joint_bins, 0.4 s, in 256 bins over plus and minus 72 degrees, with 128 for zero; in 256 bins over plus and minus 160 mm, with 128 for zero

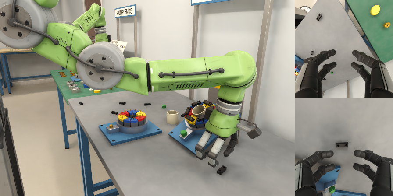R joints 25 -20 67 46 145 121 -83, 433 -333 916, -3 14 -99, -96 -28 -1, 44, tips 18 -30 131, 18 30 131, -18 30 131, -18 -30 131. L joints 43 -22 88 48 129 149 -50, 403 444 1083, 12 -11 -99, 65 76 0, 40, tips 19 28 146, 18 -28 146, -18 -27 146, -18 28 147. Torso joints 845. Base. Camera 13 -710 1263, 46 83 -31, 87 -49 -1

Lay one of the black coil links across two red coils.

128 128 128 128 128 128 128 90 128 128 128 128 128 128 128 128 128 128 128 128 132 128 127 129 127 128 124 82 128 128 128 128 128 128 128 128 128 128 128 128 128 128 128 128
